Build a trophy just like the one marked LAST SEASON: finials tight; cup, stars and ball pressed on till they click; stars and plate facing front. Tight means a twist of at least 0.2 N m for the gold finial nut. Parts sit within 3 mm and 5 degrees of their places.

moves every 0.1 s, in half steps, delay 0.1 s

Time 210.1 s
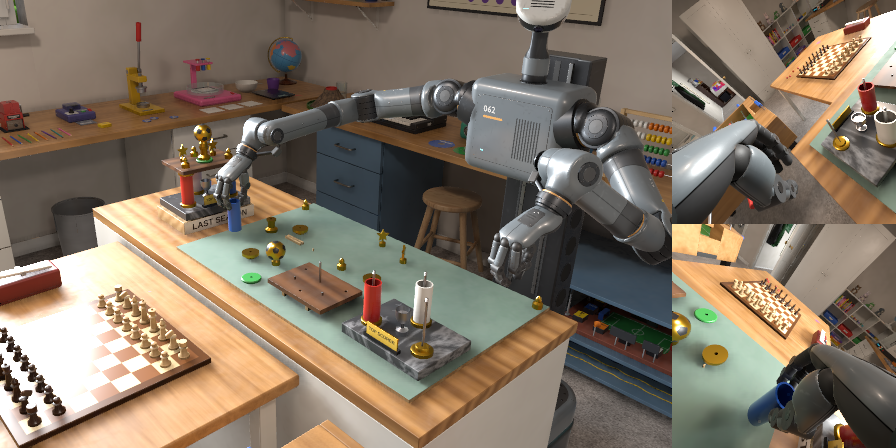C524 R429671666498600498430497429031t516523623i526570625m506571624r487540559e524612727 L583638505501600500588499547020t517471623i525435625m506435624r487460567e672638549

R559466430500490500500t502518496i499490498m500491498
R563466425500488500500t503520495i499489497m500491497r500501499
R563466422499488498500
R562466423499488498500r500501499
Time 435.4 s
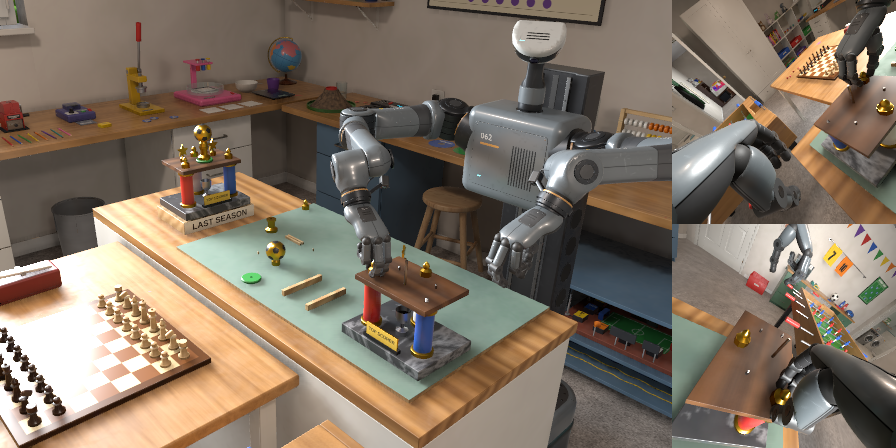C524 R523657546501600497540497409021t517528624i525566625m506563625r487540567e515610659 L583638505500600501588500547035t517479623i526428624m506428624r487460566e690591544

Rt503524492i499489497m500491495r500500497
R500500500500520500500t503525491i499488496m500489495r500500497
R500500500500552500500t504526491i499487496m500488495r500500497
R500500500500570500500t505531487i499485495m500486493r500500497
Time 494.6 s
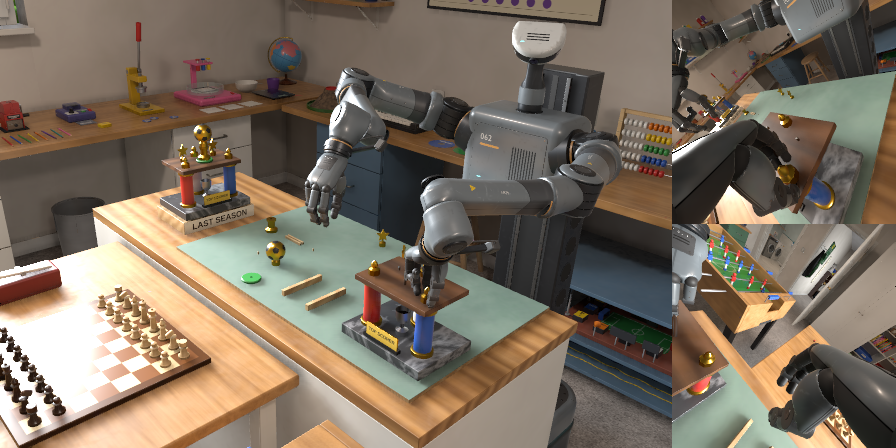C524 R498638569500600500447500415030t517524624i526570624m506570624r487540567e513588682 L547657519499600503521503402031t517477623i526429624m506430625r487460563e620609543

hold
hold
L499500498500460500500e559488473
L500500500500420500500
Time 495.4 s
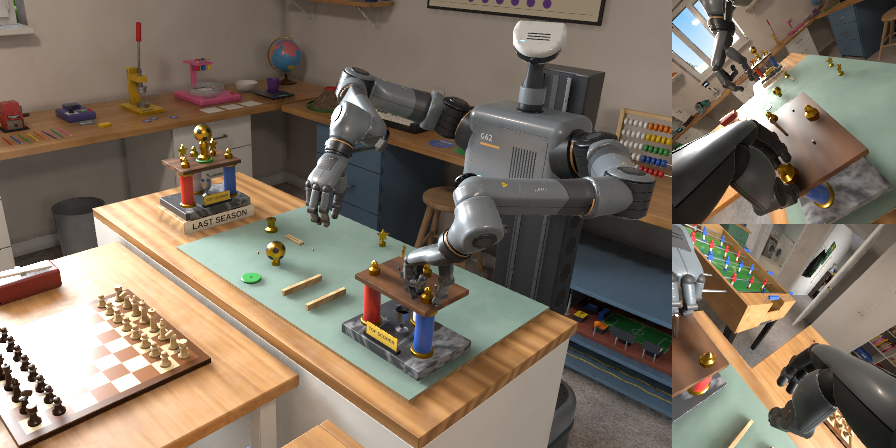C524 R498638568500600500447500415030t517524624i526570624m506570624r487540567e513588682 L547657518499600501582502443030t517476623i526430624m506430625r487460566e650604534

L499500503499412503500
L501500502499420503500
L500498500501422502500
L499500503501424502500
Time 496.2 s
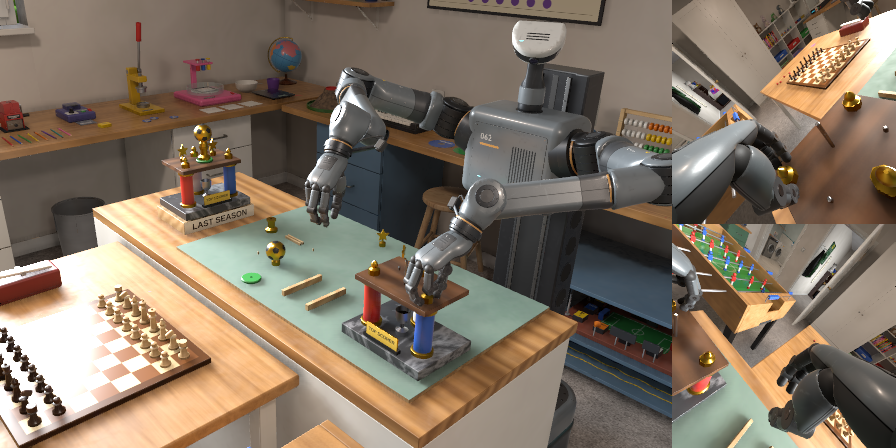C524 R498638569500600500447500415030t517524624i526570624m506570624r487540567e513588682 L547657518499600500584501555030t517476623i526430624m506430625r487460566e659600534

L498500501497404499500
L497500499499404498500e416504508
L499500498499404498500t500498500i500502500m500503499
L500500500499404498500t500496500i500504500m500505499
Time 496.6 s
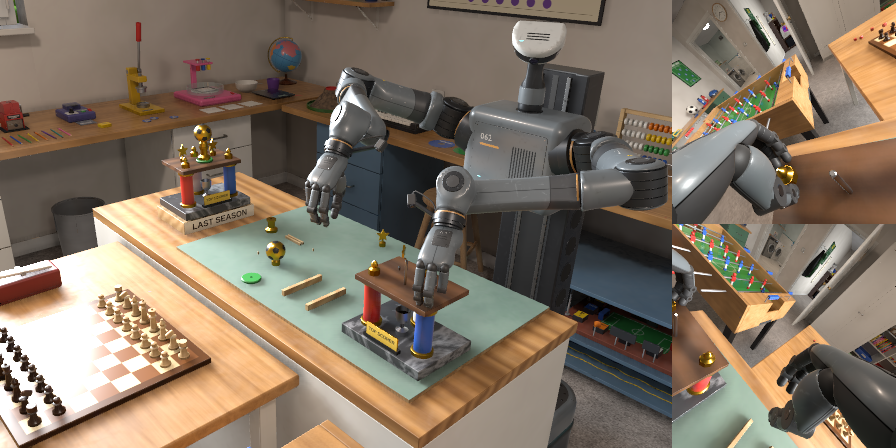C524 R498638569500600500447500415030t517524624i526570624m506570624r487540567e513588682 L547657518499600499526502596030t517476623i526430624m506430625r487460566e646602534

L501498502499410498500m500505500
L501500502501444497500t500502500i500504500m500504500e444506518
Li500504500m500504500
L503500501499498498500i500504500m500499500
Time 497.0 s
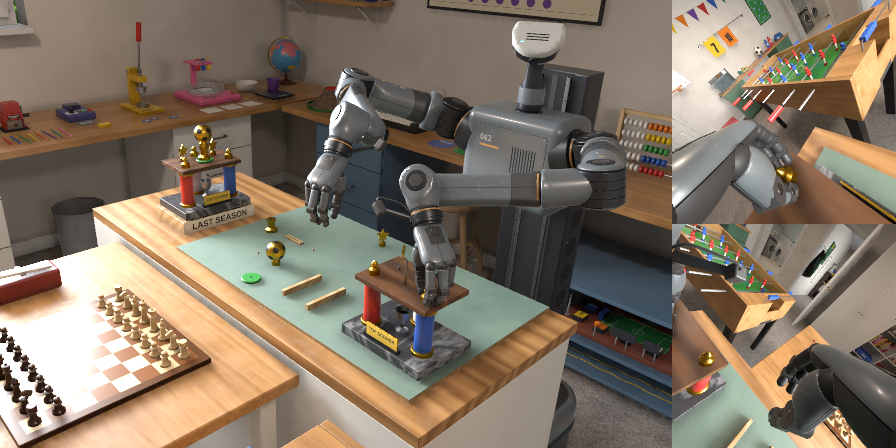C524 R498638569500600500447500415030t517524624i526570624m506570624r487540567e513588682 L547657518501600499467502594024t516474623i525434624m506435624r487460566e630604538

L501500502499506498500i500504500m500499500
L498500501500540500500i500504500
L498500501500578500500t501495500i500501500m500503500
L503500501500594500500t501488498i500504498m500506498r500500498e585486480
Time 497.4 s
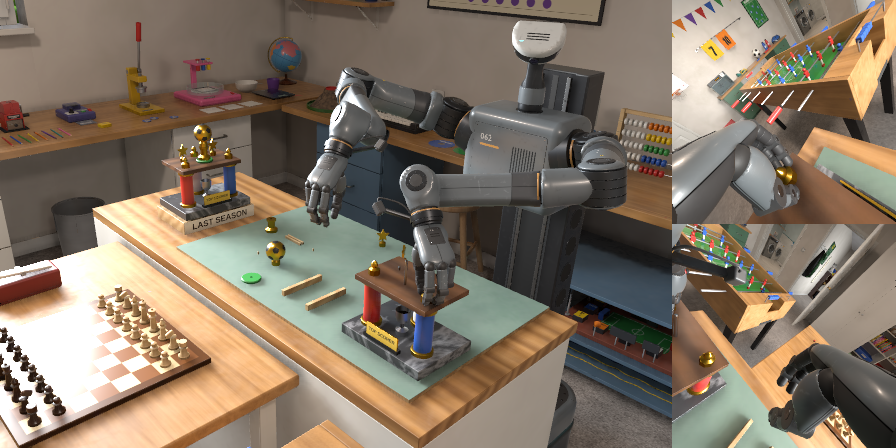C524 R498638569500600500447500415030t517524624i526570624m506570624r487540567e513588682 L547657518501600498478502598025t516477623i525437625m506435624r487460566e632604537

L504500499500596500500t502482496i499507497m500509497r500500497
L503498501500596500500
L502498499500596500500t500483495i499509497m500508497r500500497
L502498499501596502500r500500497e565490500
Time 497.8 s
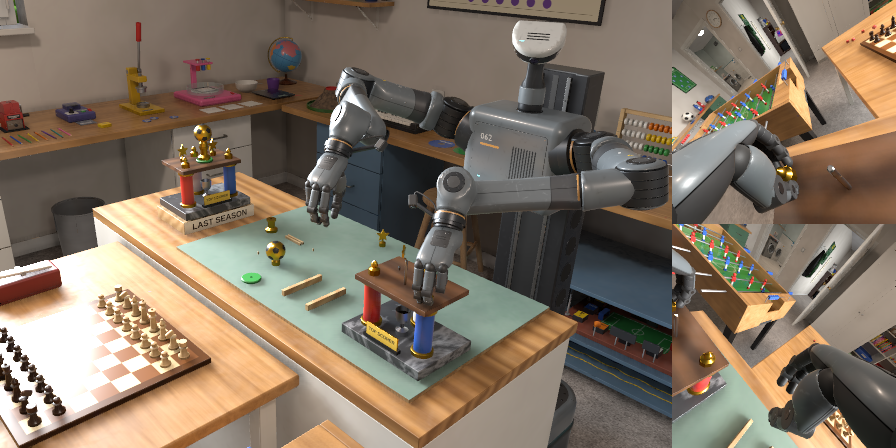C524 R498638569500600500447500415030t517524624i526570624m506570624r487540567e513588682 L547658519500600498548502588018t518473623i525438624m506438624r487460564e650602534

L503498498501594502500r500500497
L502498496501588502500r500500497
L502498496501582502500
L501498494500580500500r500499497
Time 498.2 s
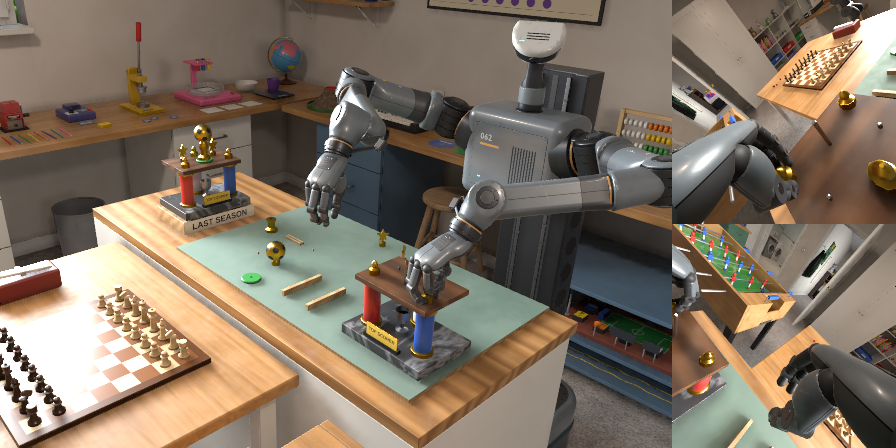C524 R498638569500600500447500415030t517524624i526570624m506570624r487540567e513588682 L547658519499600500596502529017t518472623i525439624m506438624r487460560e661600534

L499498496500578500500
L499498496501578502500e465538494
L499498496501586502500t499484495r500499499
L498498494501592502500
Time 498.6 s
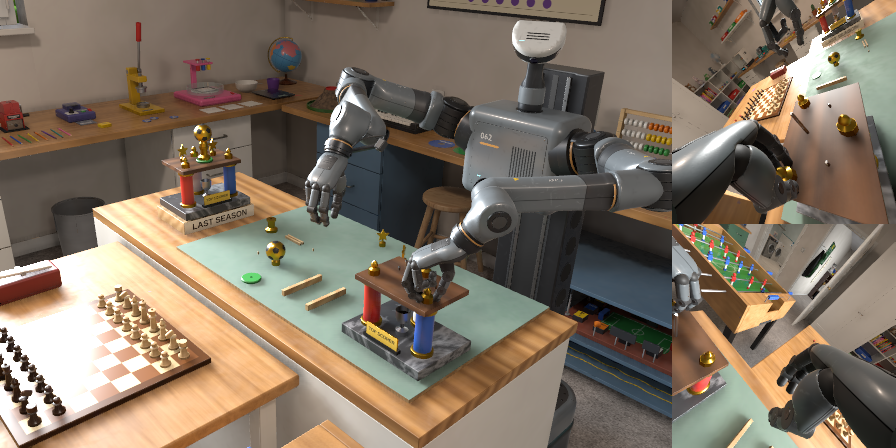C524 R498637569500600500447500415030t517524624i526570624m506570624r487540567e513588682 L547658519498600501597502477017t518472623i525439624m506438624r487459557e657604533

L497498495500596500500
L497498495500596500500
L497498495500592500500e376500534
L497498495500584500500t498487497i499508498m500507498r500499500
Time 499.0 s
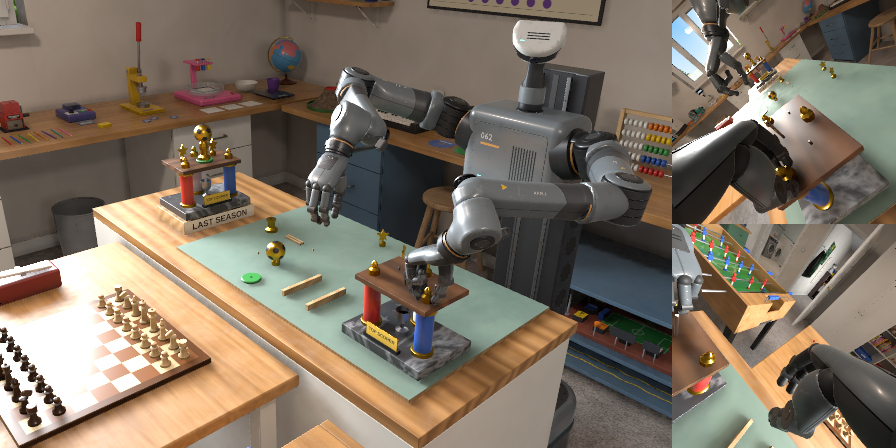C524 R498637569500600500447500415030t517524624i526570624m506570624r487540567e513588682 L548658519498600502558503419017t518472623i525438624m506438624r487458557e637611536

L496498498500554500500t499495499i500503499m500503499r500499500
Lt500501500i500501500m500500499r500501500
L497498499499504498500t500501500i500499500m500499500r500501500
R500500500 L497498499t500502500m500498500
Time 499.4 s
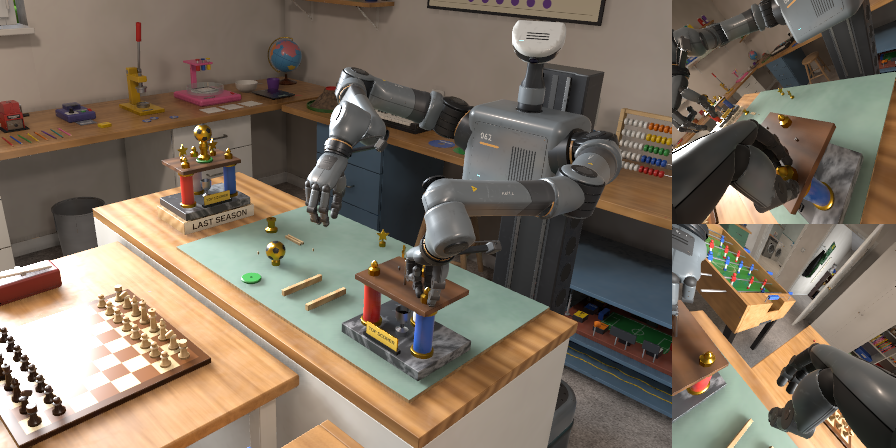C524 R498638569500600500447500415030t517524624i526570624m506570624r487540567e513588682 L548658519499600504521504402019t519473623i525436625m506437624r486457557e621610542

Lt500502500i500499500m500498500
R500500500 L500500500500500500500t500504499i500498499m500497499
R502500499 Lt499503500i500498499m500498500
L502500499t500501500
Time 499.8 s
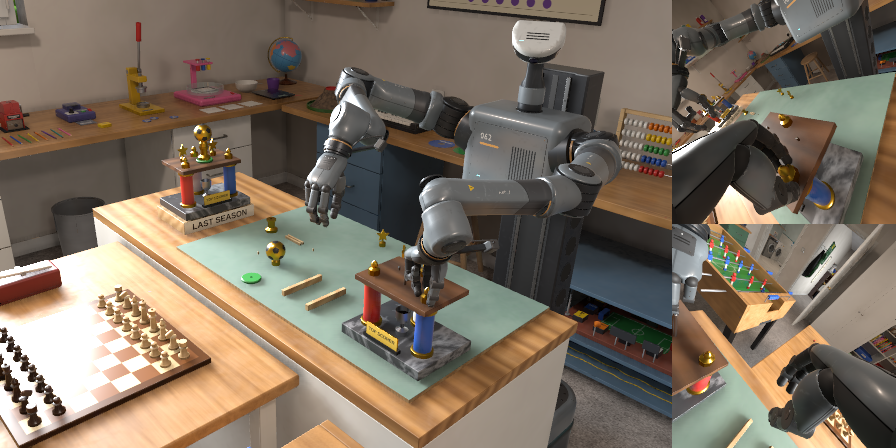C524 R498638569500600500447500415030t517524624i526570624m506570624r487540567e513588682 L547657519499600503521503402025t519475623i525434625m506435624r487458557e619609543

Lt499499500i500497500m500497500r500501504
Lt499499500m500497500r500501505
Lm500497500r500500506
Lt499500501r500500506
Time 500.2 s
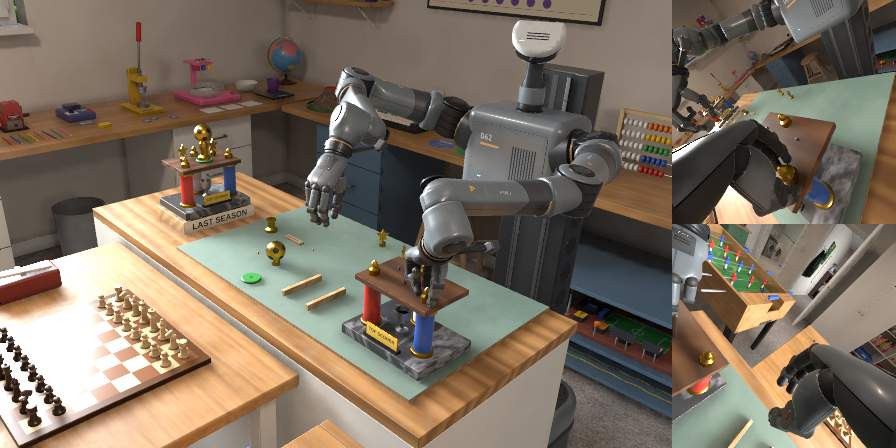C524 R498638569500600500447500415030t517524624i526570624m506570624r487540567e513588682 L547657519499600503521503402028t518476623i526431624m506432624r487459560e619610543

Lr500501505
hold
L500500500500496500500e506492498
L500500500500466500500e556488475
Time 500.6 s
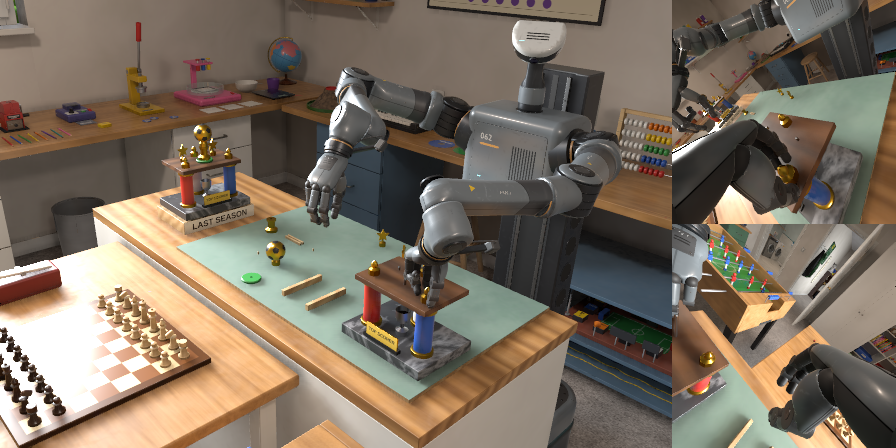C524 R498638569500600500447500415030t517524624i526570624m506570624r487540567e513588682 L547657519499600503521503402030t517476624i526431624m506430624r487460566e619610543

L500498500500430500500
L504500499501408502500
L504498499501400502500e624478470
L504500502501402502500
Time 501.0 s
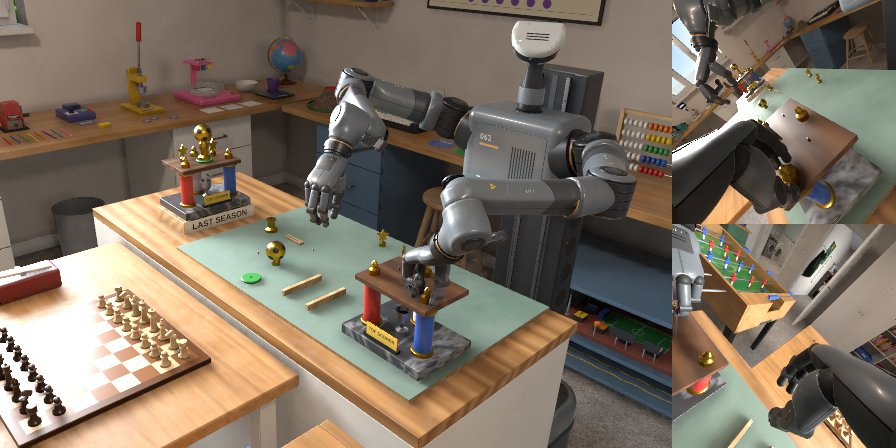C524 R498638568500600500447500415030t517524624i526570624m506570624r487540567e513588682 L547658518499600502569502427030t517476624i526431624m506430624r487460566e644606534

L501498504501406502500
L499500503499412503500
L498500501499418503500
L499498503501424502500
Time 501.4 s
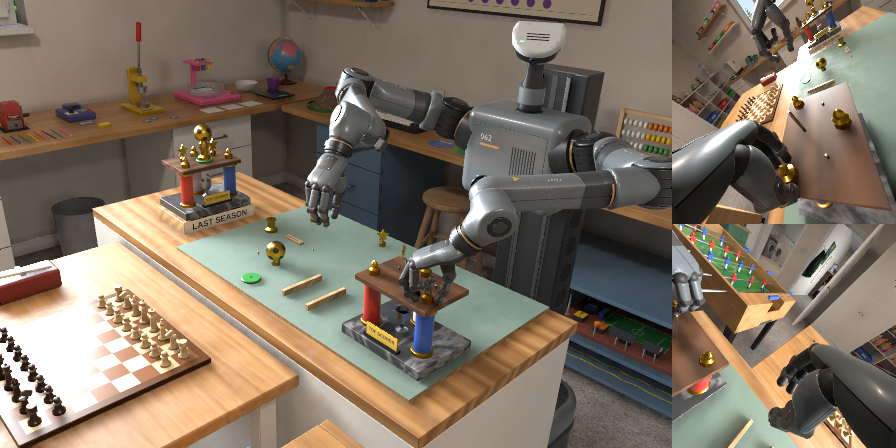C524 R498638569500600500447500415030t517524624i526570624m506570624r487540567e513588682 L547657518499600500598501481030t517476624i526431624m506430624r487460566e657600534

L498498504499426503500
L498500504499424503500e506512498
L499500503499420503500
L500500500498410501500
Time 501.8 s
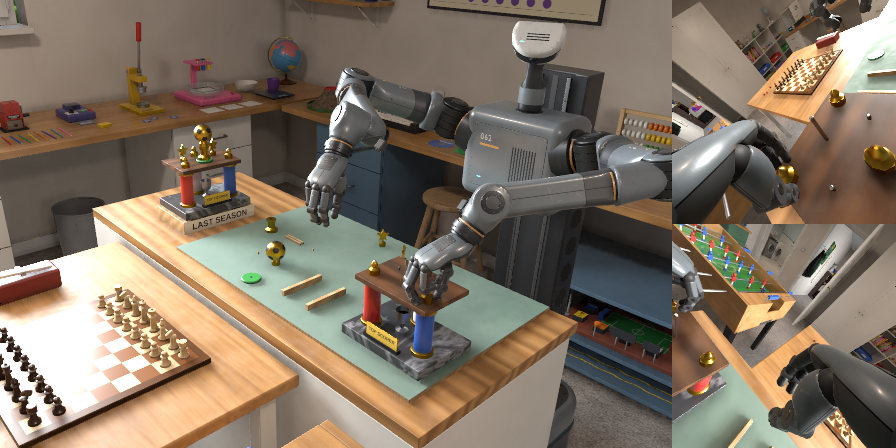C524 R498638569500600500447500415030t517524624i526570624m506570624r487540567e513588682 L547658518498600500589502545030t517476624i526431624m506430624r487460566e660599534

L497498499500402500500
L497498499500400500500
L498498501499400498500t500495500i500502501m500503501
L498500501499400498500t500494500i500503501m500505501e408506513
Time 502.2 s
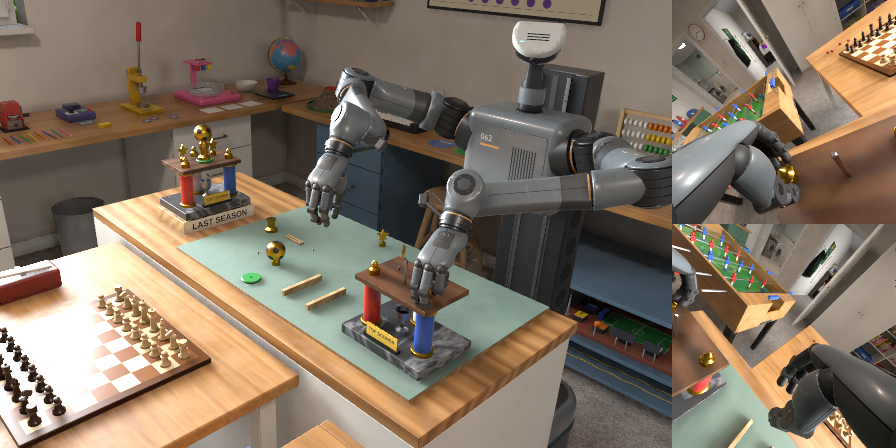C524 R498638569500600500447500415030t517524624i526570624m506570624r487540567e513588682 L547657518499600499536501593029t517476624i526431624m506430624r487460566e646602534

L498500501499412498500t500499500i500504500m500505500
L501500502498450497500i499506499m500506499
L500500500498484497500i499506499m500506499
Li500505500m500506500
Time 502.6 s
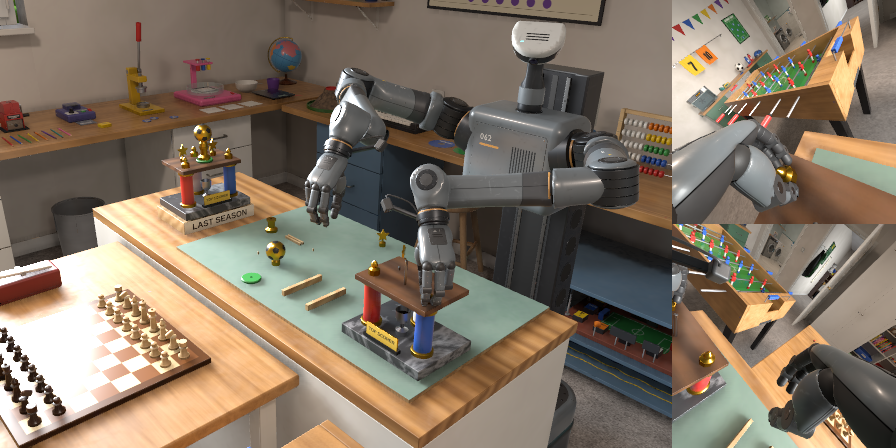C524 R498638569500600500447500415030t517524624i526570624m506570624r487540567e513588682 L547658518500600498487502599023t516475624i525435625m506436625r487460566e635603537

L501500502500512500500i500501501m500499500
L501500502500552500500t501491498i500500499m500502498
L501500502502586499500t501484496i500504498m500505497r500500497e578490484
L503500501500598500500t501480494i499508497m500509496
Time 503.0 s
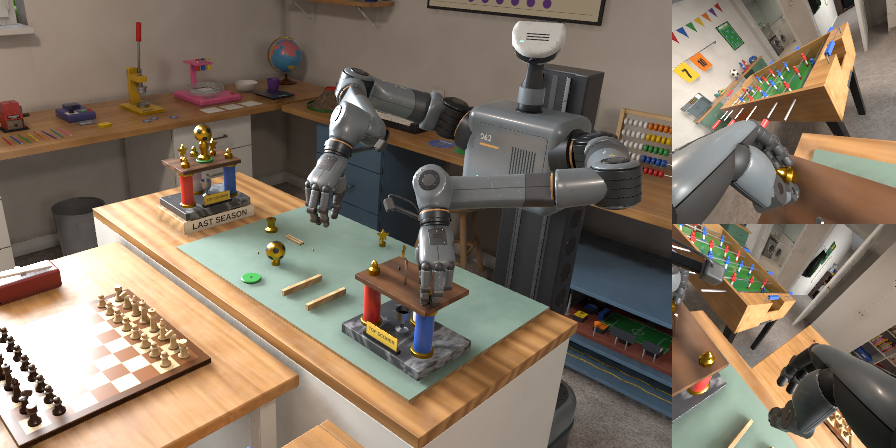C524 R498638569500600500447500415030t517524624i526570624m506570624r487540567e513588682 L547658518500600498503502600021t517474624i525437625m506437625r487460566e639603536

L502498499501602502500r500500497
L502498499500602500500t500483495r500500497e575492498
L501498497500598500500r500500497
L501498497501590502500r500500497
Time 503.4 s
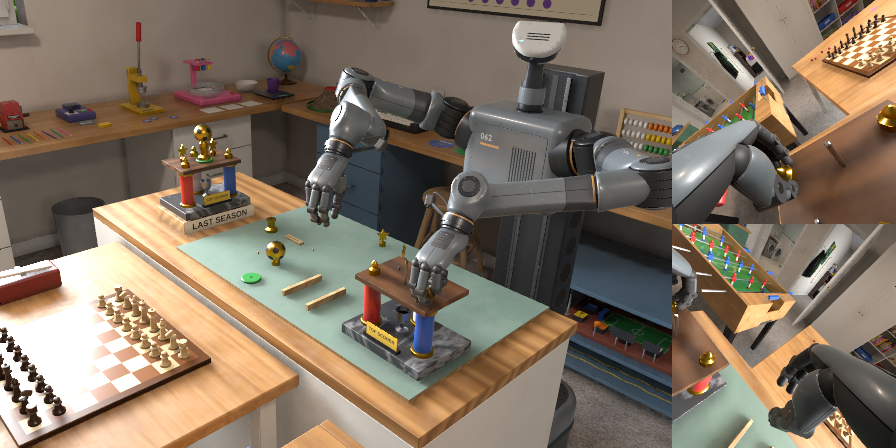C524 R498638569500600500447500415030t517524624i526570624m506570624r487540567e513588682 L547658519499600498571502571018t517472623i525438624m506438624r487460563e656601534

L502498496501584502500
L501498494501580502500r500499497
L501498494501578502500
L499498496498580501500
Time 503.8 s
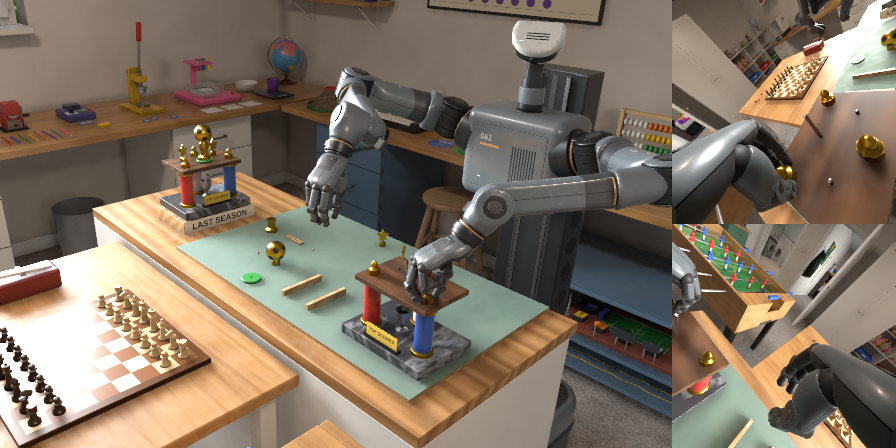C524 R498638569500600500447500415030t517524624i526570624m506570624r487540567e513588682 L547658519498600500600502506018t518472623i525438624m506438624r487459559e659601534

L499498496500586500500i499508497m500509497r500499499
L499498496501590502500
L497498495501594502500
L498498497500598500500
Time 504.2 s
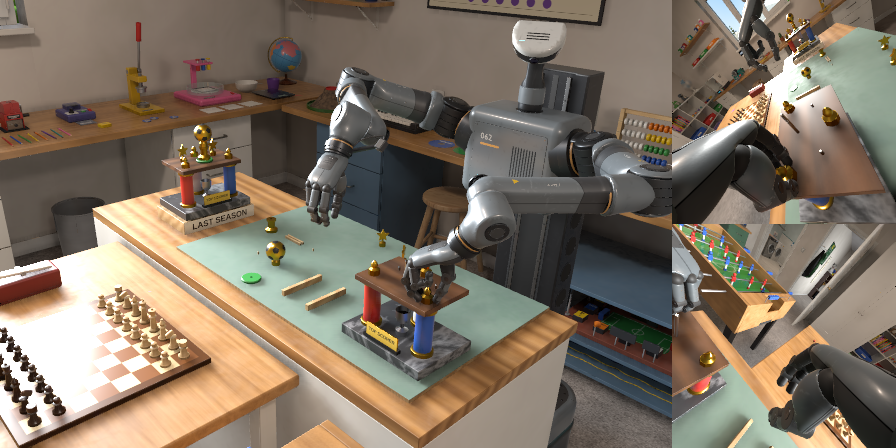C524 R498638569500600500447500415030t517524624i526570624m506570624r487540567e513588682 L548658519498600501587502451018t518472623i525438624m506438624r487458557e651606533

L498498497500598500500t498484495i499509497r500499499
L495498496502592499500
L496498498502566499500t499493498i500504499m500504498
L497498499500530500500t500501500i500501500m500501500r500501501
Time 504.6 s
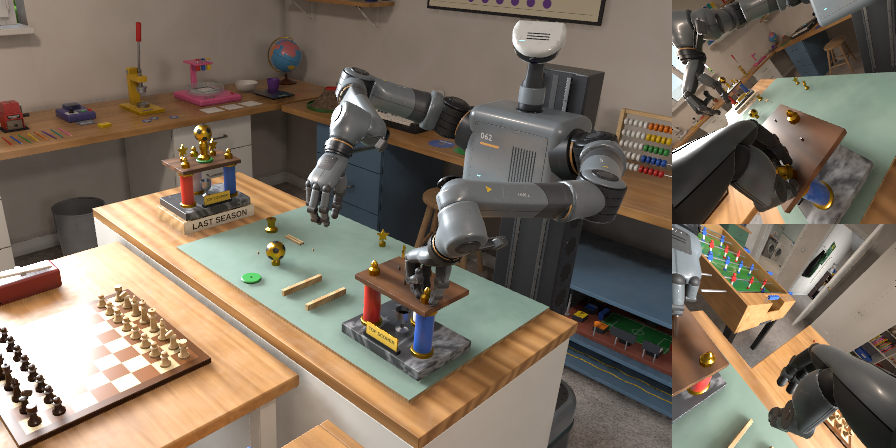C524 R498638569500600500447500415030t517524624i526570624m506570624r487540567e513588682 L548658519499600503533504406017t518471623i525437624m506438625r486457556e626610540

Lt500501500i500499500m500499500
Lt499502500i500499500m500498500
R498500501 L498500501t499502500i500498500m500498500
R498500501 L498500501t500503500i500498500m500497500
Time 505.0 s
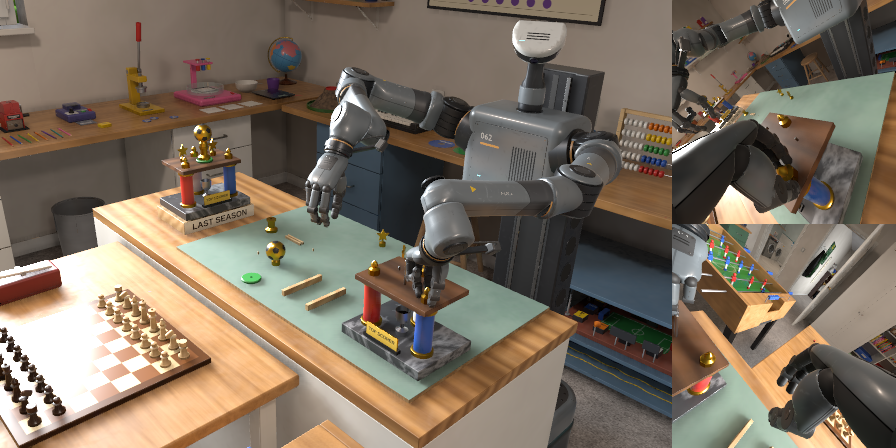C524 R498638569500600500447500415030t517524624i526570624m506570624r487540567e513588682 L547658519499600504520504402022t519474623i525434625m506436625r487458557e620610543

Lt500503500i500497500m500497500
Lm500496500r500500501
Lt499501500m500496500r500501505
Li500499500r500501505
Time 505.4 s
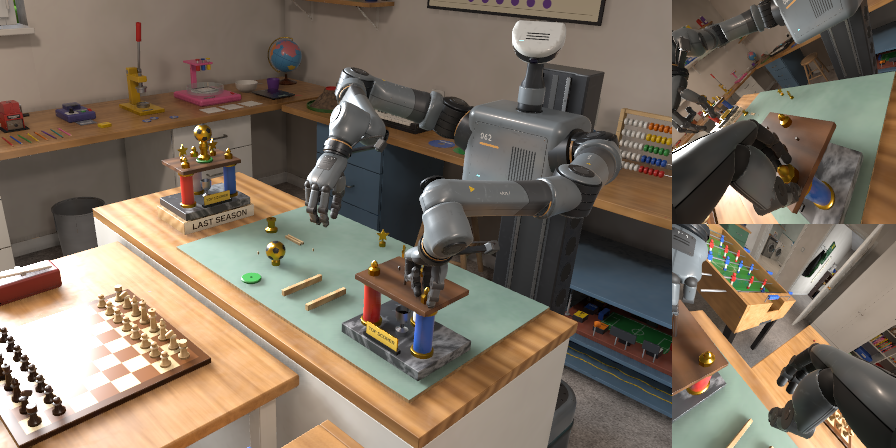C524 R498638569500600500447500415030t517524624i526570624m506570624r487540567e513588682 L547658519499600504520504402028t518476623i525432625m506432625r487458558e619610543

Lt499500500i500499500r500501506
Lr500501505
hold
Lr500500502
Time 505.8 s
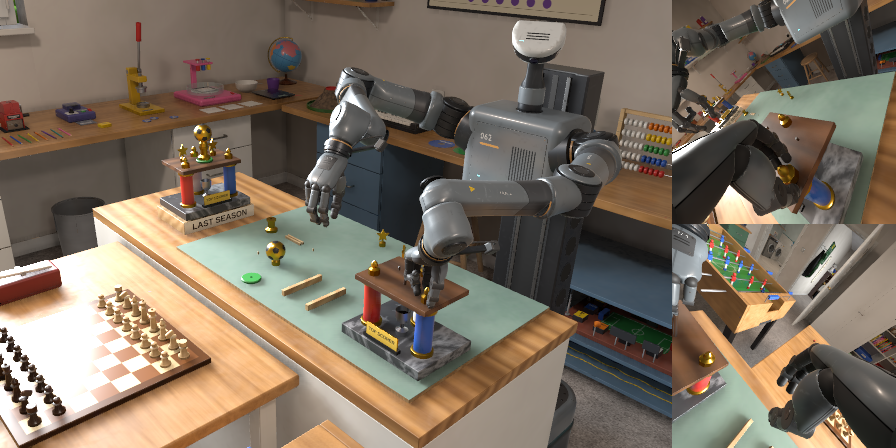C524 R498638569500600500447500415030t517524624i526570624m506570624r487540567e513588682 L547658519499600504520504402030t517477623i526430625m506430625r487460565e619610543

hold
L500498500500476500500e537492480
L500498500500438500500
L504500499500412500500e625488453
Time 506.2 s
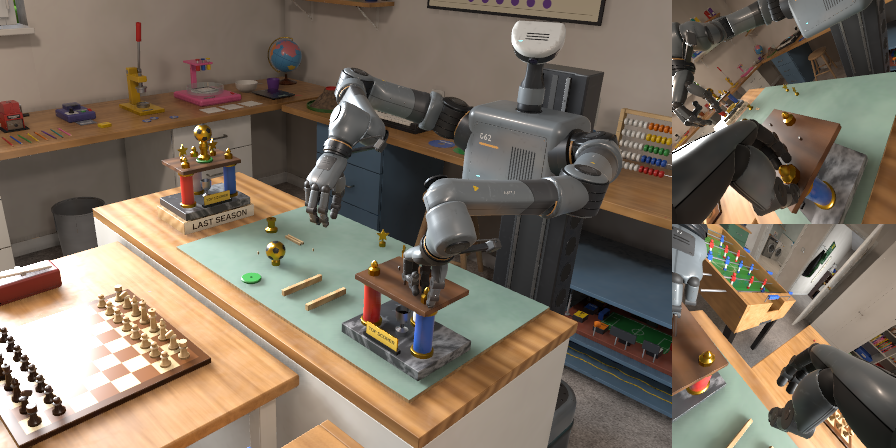C524 R497638569500600500447500415030t517524624i526570624m506570624r487540567e513588682 L547658519499600503534503406030t517477623i526430625m506430625r487460567e622609541

L504500499501402502500
L504500502501402502500
L501500504501404502500
L499498503501408502500e572460500
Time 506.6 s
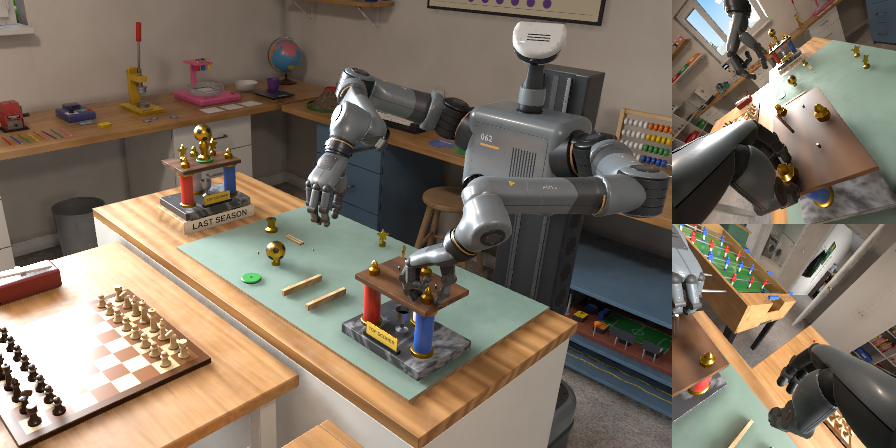C524 R498637569500600500447500415030t517524624i526570624m506570624r487540567e513589682 L548658518499600501588501452030t517477623i526430625m506430625r487460567e648606534

L500498500501414502500
L501500502499420503500
L499500503499422503500
L498498504499424503500e509512499
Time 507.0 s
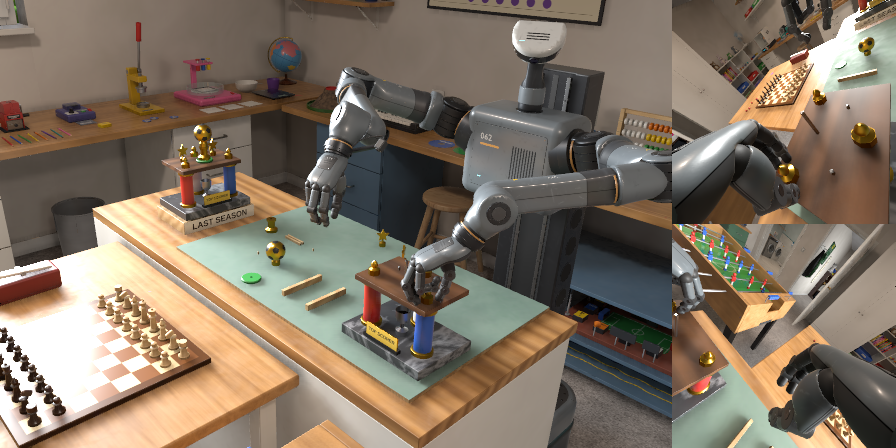C524 R498638569500600500447500415030t517524624i526570624m506570624r487540567e513588682 L548658518499600500599501514030t517477623i526430625m506430625r487460567e660598534

R500500500 L498500504499422503500
L498502501500412500500
L500500500500404500500
L498500501498400501500
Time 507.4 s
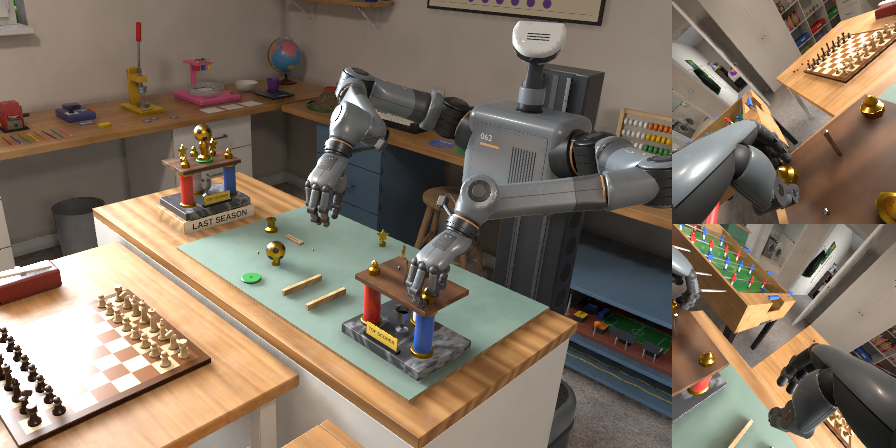C524 R498638569500600500447500415030t517524624i526570624m506570624r487540567e513588682 L547658518499600499571501571030t517477623i526430625m506430625r487460567e658600534

L498500501497406499500
L500500500499442498500
L500498500499480498500
hold
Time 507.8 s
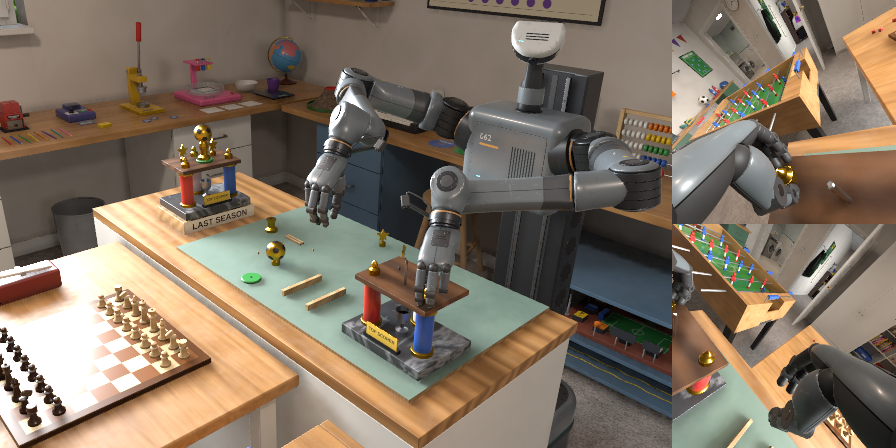C524 R498638569500600500447500415030t517524624i526570624m506570624r487540567e513588682 L547658518499600498524502597030t517477623i526430625m506430625r487460567e645603534

Lt499498500i500503500m500504499
Lt499496500i500505500m500506499
Lt500496500i500505500
Lt500501500i500505500m500504500
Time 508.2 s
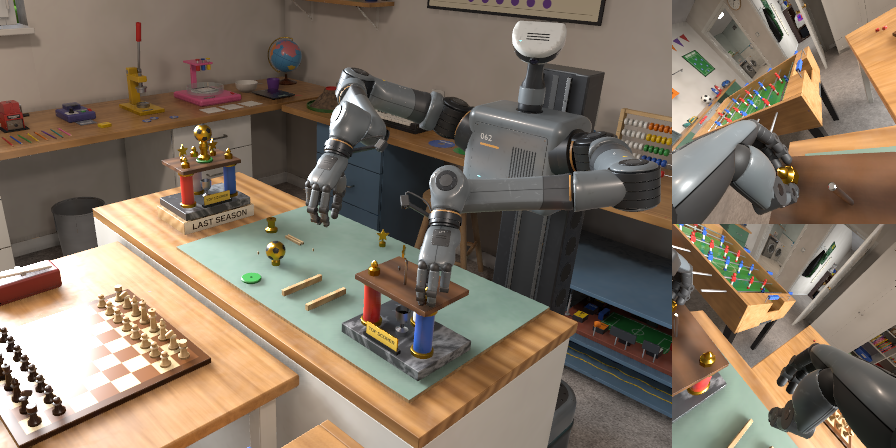C524 R498638569500600500447500415030t517524624i526570624m506570624r487540567e513588682 L547657518500600498524502597025t516475623i525434625m506434624r487460567e645603534

Li500505500m500504500
Li499505500m500504500
Li500500499m500504500
Lm500504500
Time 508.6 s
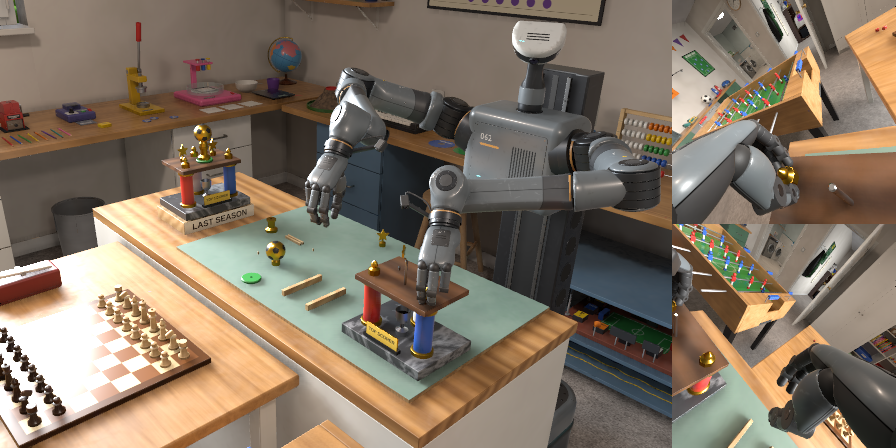C524 R498638569500600500447500415030t517524624i526570624m506570624r487540567e513588682 L547657518500600498524502597022t516477623i525438625m506439624r487460567e645603534

Lt501493499i500505499m500502499
Lt502481495i499512497m500507496r500500497
L501502502500506500500t502480495i499512497m500508496
L501502502500538500500t502479494i499512496m500509496r500500497
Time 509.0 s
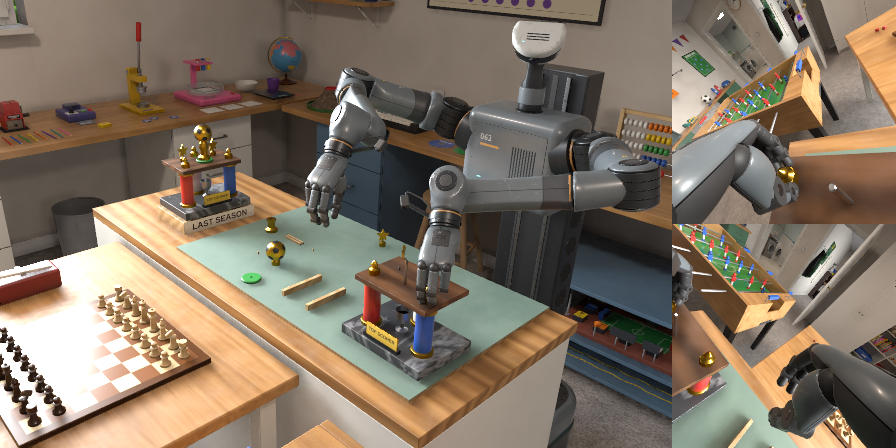C524 R498638569500600500447500415030t517524624i526570624m506570624r487540567e513588682 L547657518500600498524502597018t517474623i525439625m506440624r487460565e645603534

L500500500502574499500t503476492i499514495m500511495r500500497e562492495
L501500502502590499500t503472490i499516494m500512494r500500497
L501500502500592500500t504469488i499518493m500514493r500500497
L501500502500592500500t504466486i498520492m500516492r500500497e543488503
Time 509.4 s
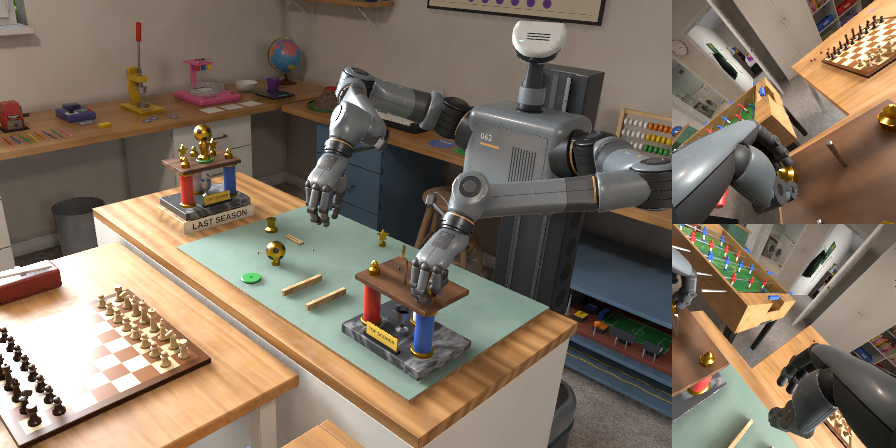C524 R498638569500600500447500415030t517524624i526570624m506570624r487540567e513588682 L547658518499600499571501570017t517473623i525439625m506440624r487460561e655602534

L502500499501590502500t504464485i498521491
L502500499501584502500r500499498
L502500499500580500500r500499498
L501500497500580500500
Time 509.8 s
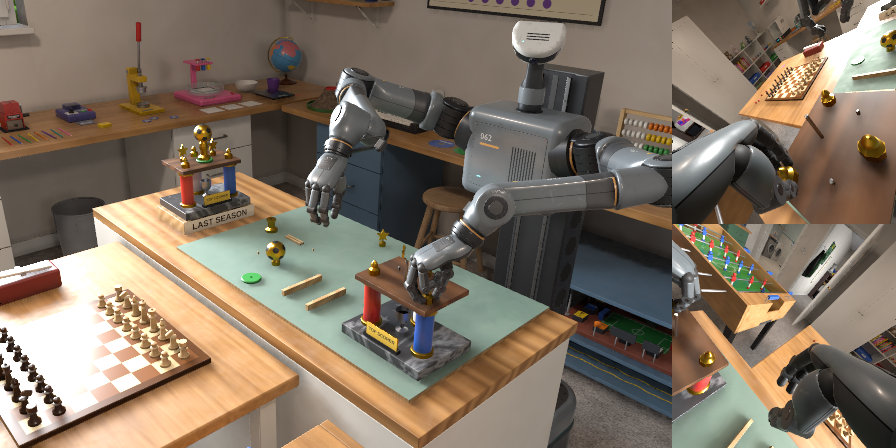C524 R498638569500600500447500415030t517524624i526570624m506570624r487540567e513588682 L547657519498600500600502504016t517472623i525439625m506440624r487459558e660601534

L501500497500582500500e463538495
L500500500501572502500i498522491r500499499
L500500500501540502500
hold
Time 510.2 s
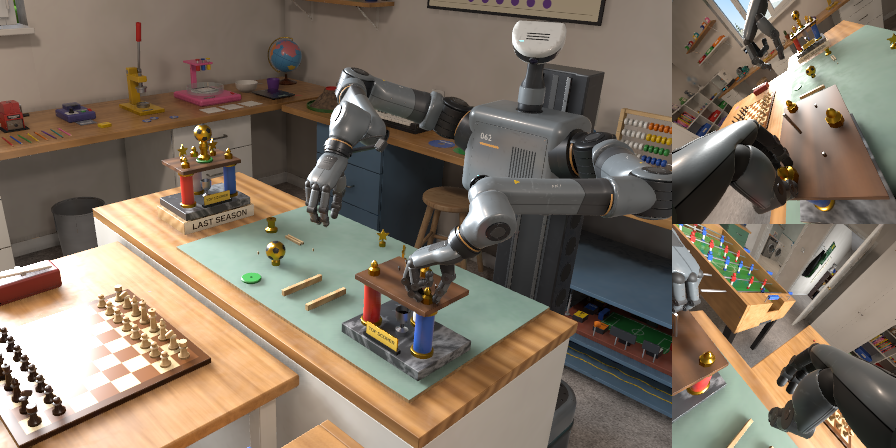C524 R498638569500600500447500415030t517524624i526570624m506570624r487540567e513588682 L547657519497600502591503459016t517473623i525439625m506441624r487458557e654606533

hold
hold
hold
L501500497499540498500
L501500497499578498500
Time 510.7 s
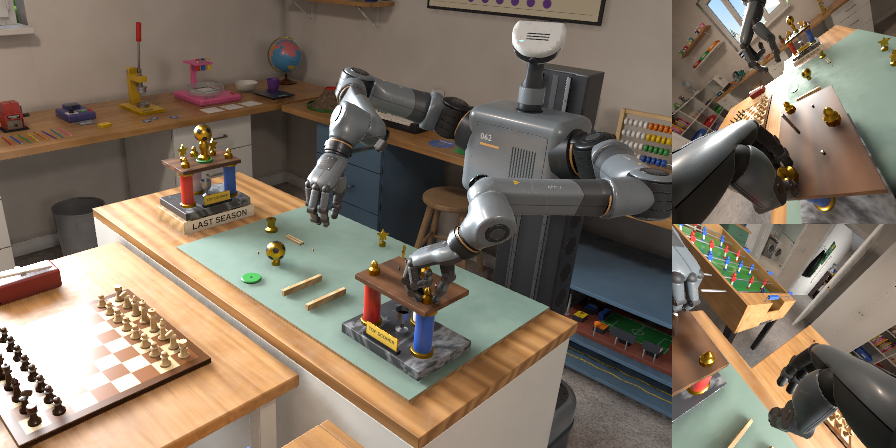C524 R498638569500600500447500415030t517524624i526570624m506570624r487540567e513588682 L547657519497600502591503458016t517472623i525439625m506441624r487458557e653607533

L499500498500592500500
L500500500500586500500
L500500500500554500500
L500500500500520500500
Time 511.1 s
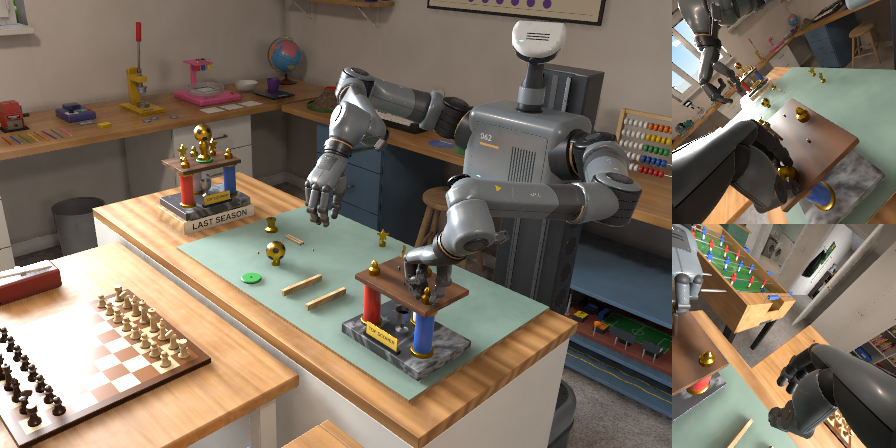C524 R498638569500600500447500415030t517524624i526570624m506570624r487540567e513588682 L547657519498600503550504413016t519472623i525438625m506441624r487458556e634611537

hold
Lt500465485i498523490r500499500
hold
hold
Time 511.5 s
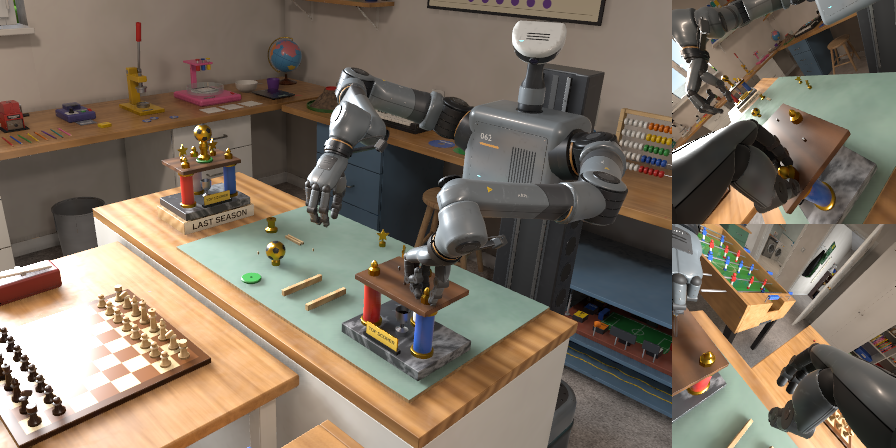C524 R498638569500600500447500415030t517524624i526570624m506570624r487540567e513588682 L547657519498600503543504410016t519472623i525438625m506441624r486457556e630611538

L502500499499530498500
L502500499499556498500
L500500500500540500500
L500500500500514500500t499466485m500514493
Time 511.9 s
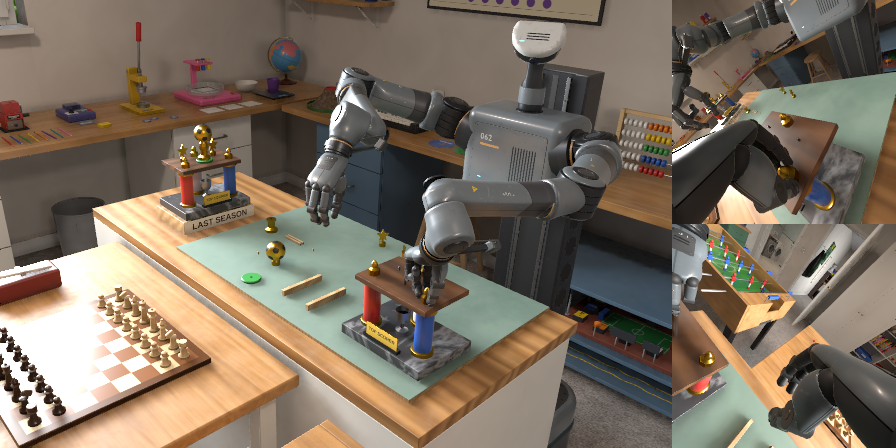C524 R498638569500600500447500415030t517524624i526570624m506570624r487540567e513588682 L547658519499600504519504402016t519472623i525438625m506442624r486457556e619610543

hold
L502500499
Lt499474491i499518493m500511495
Lt500491497i500506498m500504498
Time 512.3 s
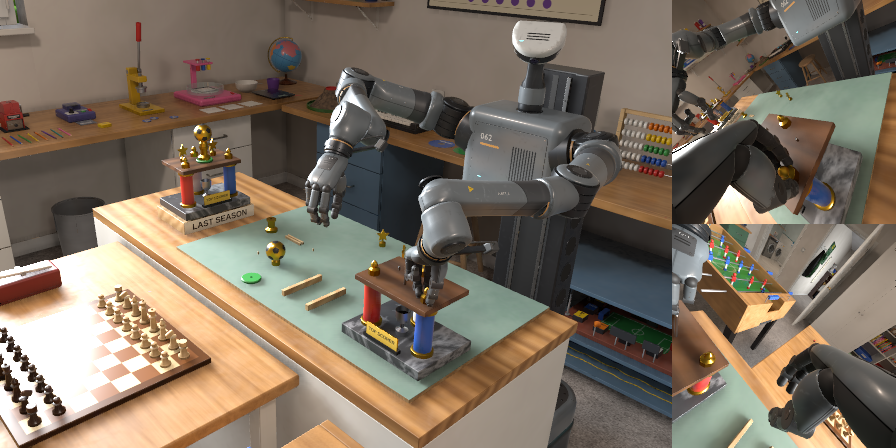C524 R498638569500600500447500415030t517524624i526570624m506570624r487540567e513588682 L547657519499600504518504402016t518472623i525438625m506441624r486457556e618610544

Lt500501500i500499500m500499500
Lt500501500i500499500m500499500
Lt500502500i500499500m500498500
Lt500502500i500499500m500498500
Lt500505500i501494500m500493500r500501502
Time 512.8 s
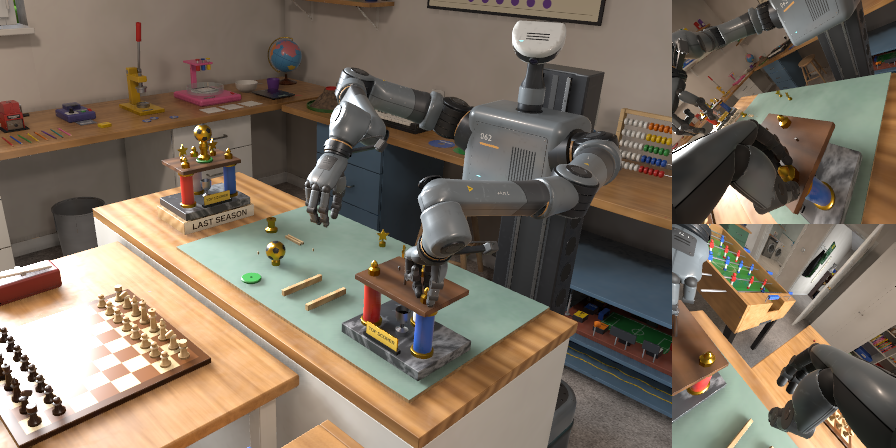C524 R498638569500600500447500415030t517524624i526570624m506570624r487540567e513588682 L547658519499600504518504402021t519474623i525435625m506439624r486457556e618610544

Lt499504500i501493499m500490500r500501505
Lt499501500i500495499m500492500r500501505
Li500499499m500497500r500501505
Li500501500r500501505
